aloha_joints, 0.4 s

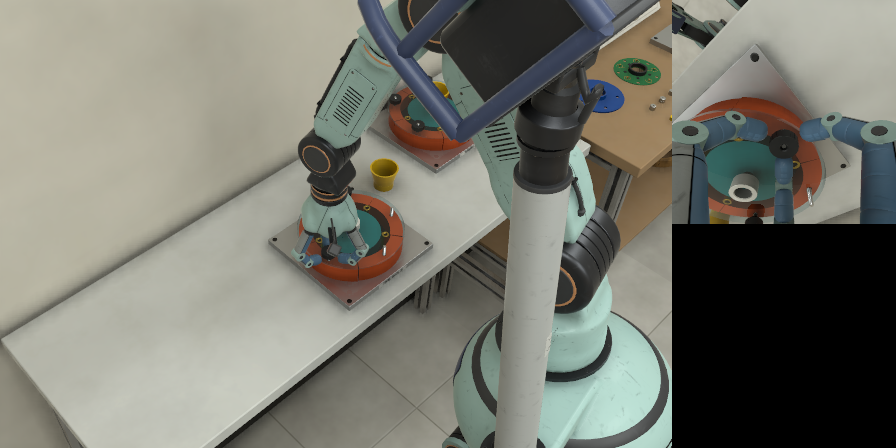R joints -4 20 129 -2 23 -8, 355 26 895, 1 0 -100, 97 22 1, 34, tips 0 -25 133, 22 12 133, -21 12 132. Torso joints 288. Base. Camera -211 755 1932, 42 -55 -72, -79 -61 1
[-0.071, 0.355, 2.260, -0.027, 0.397, -0.131, 0.24, 0.000, -0.025, 0.133, 0.022, 0.012, 0.133, -0.021, 0.012, 0.132, 0.288, 0.000, 0.000, 0.000]

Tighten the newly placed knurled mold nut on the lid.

[-0.067, 0.359, 2.252, -0.026, 0.409, -1.002, 0.24, 0.000, -0.025, 0.133, 0.022, 0.012, 0.133, -0.022, 0.012, 0.133, 0.288, 0.000, 0.000, 0.000]
